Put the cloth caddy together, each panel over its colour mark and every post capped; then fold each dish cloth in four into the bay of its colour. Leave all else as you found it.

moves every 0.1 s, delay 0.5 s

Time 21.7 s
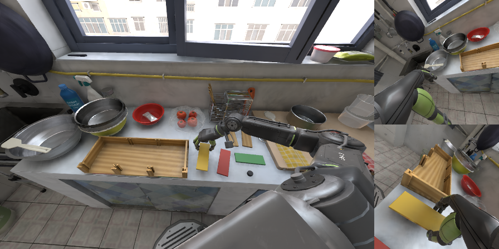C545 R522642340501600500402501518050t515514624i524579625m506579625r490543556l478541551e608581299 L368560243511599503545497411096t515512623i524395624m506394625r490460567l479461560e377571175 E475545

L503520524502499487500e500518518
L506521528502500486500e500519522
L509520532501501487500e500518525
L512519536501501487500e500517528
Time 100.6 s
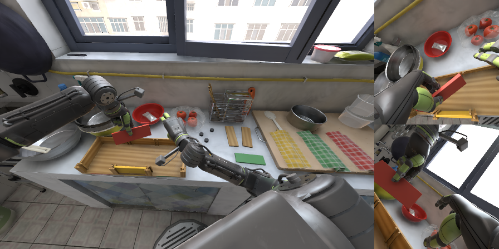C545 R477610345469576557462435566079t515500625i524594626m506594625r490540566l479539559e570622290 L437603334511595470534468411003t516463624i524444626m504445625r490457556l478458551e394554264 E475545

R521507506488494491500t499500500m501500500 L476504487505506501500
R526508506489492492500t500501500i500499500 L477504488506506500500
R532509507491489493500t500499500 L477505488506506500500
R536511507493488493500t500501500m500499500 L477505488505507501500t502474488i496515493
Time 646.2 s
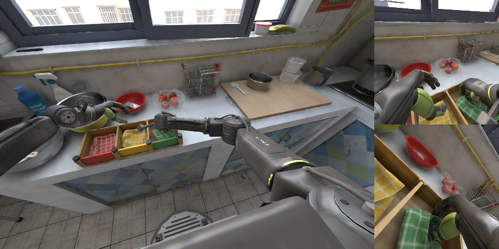C548 R465645369508598518471485595021t515529624i523565625m506565625r490540566l478539560e542589316 L425608352559579516515509402047t515484625i524422625m507422626r490460566l478461559e376572248 E485548

R501499498t501510498i500496499m500496499r500500499l500500499
Rt502520494i499491498m499491497r500500497l501500497
R502499497t503530487i498486495m499486494
Rt503526487i498486495m499487494r500500497l501501497
R502499497t503521490r500500497l501500497
Rr500500497l500500498
R502500497t503522489i498486495m500488495r500500497l500500498
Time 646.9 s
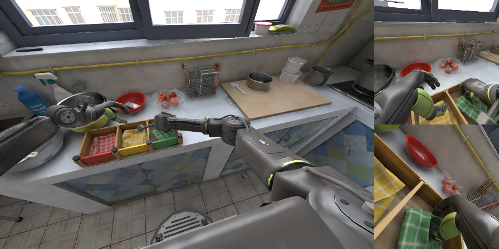C548 R465645369508598518471485595014t515534623i523562625m506563624r490540565l478539559e542589316 L425608352559579516515509402047t515484625i524422625m507422626r490460566l478461559e376572248 E485548

Rt503522489i498485495r500501497l500500498
R501499497t503523489m500487495l500501498
R501499497t503524488i498484494m499487494r500501498l500501498
Rm499487494
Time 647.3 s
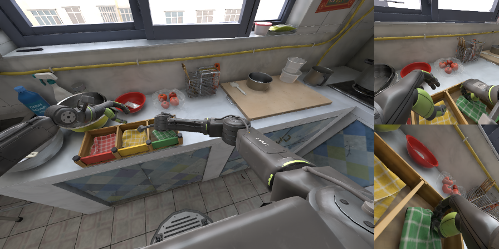C548 R465645368508598518471485595000t516543621i523559624m505558623r490540561l479540555e543590316 L425608352559579516515509402047t515484625i524422625m507422626r490460566l478461559e376572248 E485548

R502500498t502525487i497483493m498486493r499501499l500501498
Rr499501499
Rl500501499
Rr500501499
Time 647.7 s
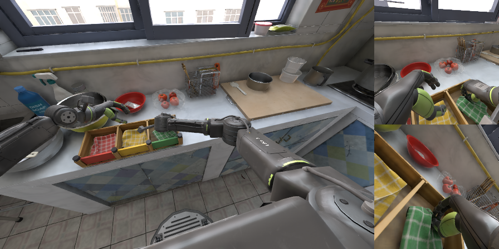C548 R465645367508598518471485595000t517543621i524559625m507557624r490541558l479540553e543590316 L425608352559579516515509402047t515484625i524422625m507422626r490460566l478461559e376572248 E485548

Rr500502499
Rt504526487
hold
hold
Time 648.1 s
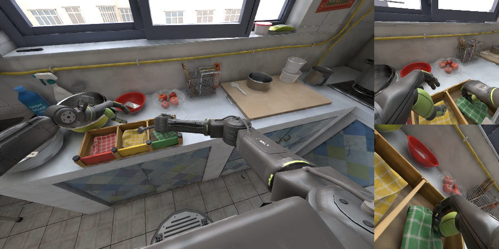C548 R466646367508598518471485595000t515543622i525558625m503556624r490542556l478542551e544590316 L425608352559579516515509402047t515484625i524422625m507422626r490460566l478461559e376572248 E485548

R502497499
R502495500t504526486m502486493
R501493500i496483493
R501491500t504527486
R502488500e501492504
R502486500500499501500m498486493
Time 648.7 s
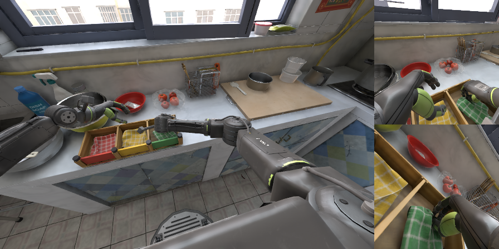C548 R466646367508598518471485595000t515543622i525558625m503556624r490543556l478542551e544590316 L425608352559579516515509402047t515484625i524422625m507422626r490460566l478461559e376572248 E485548

R503483498499499501500
R504479497498498501500
R504476497498497501500i495483493
R504474496497497502500t503528485
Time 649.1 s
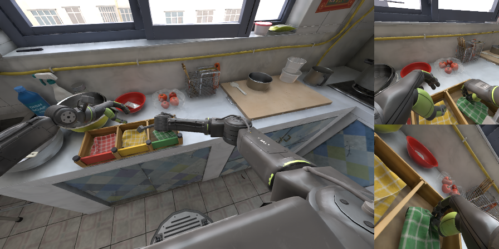C548 R466642367508598518471485595000t516543622i525557625m507556624r490543556l478542551e544588317 L425608352559579516515509402047t515484625i524422625m507422626r490460566l478461559e376572248 E485548

R503474495497497502500m497486492
R503473497497497502500
R503474497497497501500e506486505
R504474497497497501500e507484505
